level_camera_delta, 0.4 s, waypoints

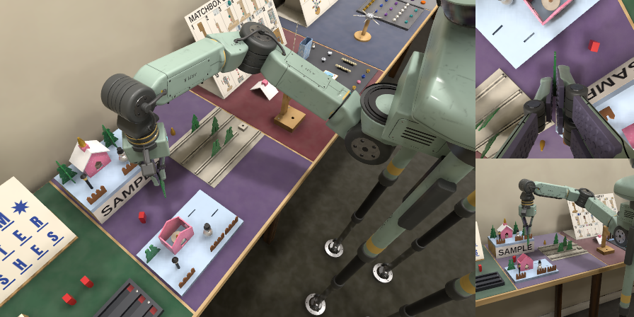R -185 639 407, 1 100 1, -97 1 -23, 2. Base. Camera 827, 0 82 58, 100 0 0

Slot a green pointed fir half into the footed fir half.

R481477405499446500498 B500500500
